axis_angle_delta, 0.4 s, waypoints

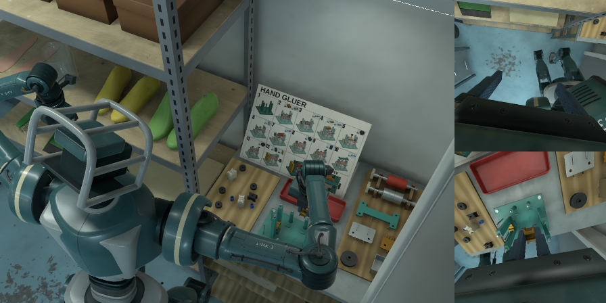R 321 -479 178, 0 0 -100, -28 -96 0, 19. L 229 221 432, 0 0 -100, -34 -94 0, 110. Base. Camera -451 -490 1421, 59 20 -79, 29 -96 -2

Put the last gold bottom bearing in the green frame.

right position: -2.7 -3.0 -1.1; rotation: 0.00 0.00 1.00 3.5; gripper: 1.5
left position: 0.0 0.0 0.0; rotation: 0.45 -0.78 0.44 0.6
base: 0.0 0.0 0.0
